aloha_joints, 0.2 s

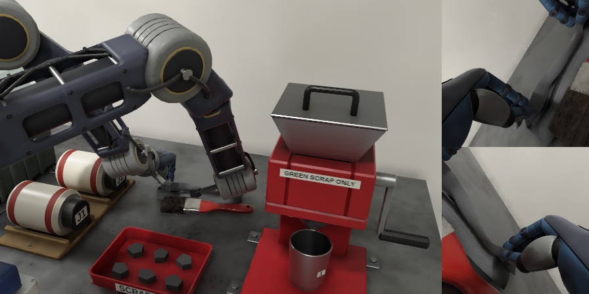R joints 40 69 11 87 -68 -40 17, 796 -359 37, 40 8 -91, 87 29 40, 0, tips 13 35 103, 18 46 106, 3 44 104, -11 40 102. L joints -42 66 -3 88 -124 37 149, 764 -209 49, 35 7 -93, -93 13 -34, 0, tips 13 -30 105, 18 -42 105, 3 -42 105, -11 -38 102. Torso joints 665. Camera -31 -596 580, 85 27 -45, 30 -95 1
[-0.728, 1.144, -0.053, 1.542, -2.173, 0.652, 2.601, 0.00, 0.013, -0.030, 0.105, 0.018, -0.042, 0.105, 0.003, -0.042, 0.105, -0.011, -0.038, 0.102, 0.705, 1.205, 0.187, 1.521, -1.184, -0.700, 0.301, 0.00, 0.013, 0.035, 0.103, 0.018, 0.046, 0.106, 0.003, 0.044, 0.104, -0.011, 0.040, 0.102, 0.665]

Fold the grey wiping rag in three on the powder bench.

[-0.727, 1.149, -0.075, 1.514, -2.162, 0.621, 2.590, 0.00, 0.014, -0.043, 0.100, 0.017, -0.034, 0.103, 0.003, -0.039, 0.103, -0.011, -0.039, 0.102, 0.695, 1.206, 0.190, 1.499, -1.194, -0.685, 0.326, 0.00, 0.014, 0.042, 0.101, 0.017, 0.039, 0.103, 0.003, 0.043, 0.103, -0.011, 0.040, 0.102, 0.665]
